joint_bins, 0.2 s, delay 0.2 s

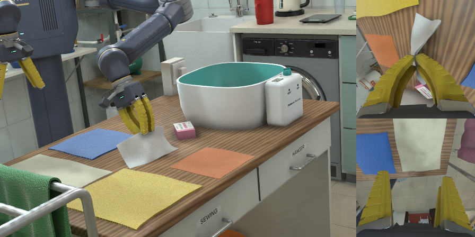R joints 86 32 -81 100 129 -121 87, 592 -140 236, 0 0 -100, 37 -93 0, 110. L joints 84 29 -106 91 85 -90 41, 696 201 71, 35 22 -91, -76 -50 -41, 1. Camera 2342 -215 634, -91 29 -30, 33 94 -10

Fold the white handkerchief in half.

128 128 128 128 128 128 128 255 128 127 126 132 123 125 136 2
